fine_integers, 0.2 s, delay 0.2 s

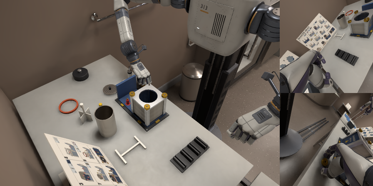R 345 -216 896, 10 0 -99, -4 100 0, 37, tips 15 21 124, 24 72 125, 6 73 125, -10 40 66, -22 39 59. L 433 354 1098, 0 0 -100, -88 48 0, 20, tips 17 -23 106, 17 -72 108, 6 -44 74, -10 -40 66, -22 -39 59. Base. Camera 907 404 1678, -46 -53 -71, -73 68 -3
34511,-21627,89596,-605,30386,12,3650,1475,2095,12418,2402,7209,12492,590,7281,12541,-1009,3989,6556,-2174,3875,5919,43289,35401,109825,16057,-26963,-22,2012,1673,-2272,10597,1659,-7179,10798,635,-4390,7380,-1000,-4039,6604,-2165,-3926,5927,0,0,0

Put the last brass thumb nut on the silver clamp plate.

34512,-21640,89546,-599,30379,9,2693,1475,2595,12418,2400,6802,12491,590,6781,12541,-1012,3992,6572,-2134,3901,5846,43271,35409,109828,16058,-26964,-16,1984,1700,-2282,10650,1652,-7227,10816,636,-4310,7349,-955,-4006,6601,-2142,-3936,5931,-2,7,3
